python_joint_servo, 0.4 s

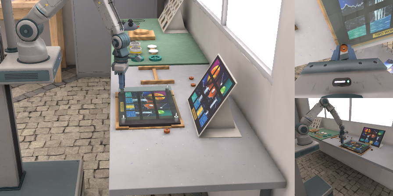R joints 6 42 -18 111 24 30 -28, 508 -167 61, 0 0 -100, -22 -97 0, 23. Torso joints 612. Base. Camera 498 -2001 822, 7 91 -41, 100 -7 0
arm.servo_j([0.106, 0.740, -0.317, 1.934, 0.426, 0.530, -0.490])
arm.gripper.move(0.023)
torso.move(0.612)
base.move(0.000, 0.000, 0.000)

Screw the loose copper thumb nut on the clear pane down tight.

arm.servo_j([-0.069, 0.793, -0.542, 1.936, 0.694, 0.606, 0.260])
arm.gripper.move(0.016)
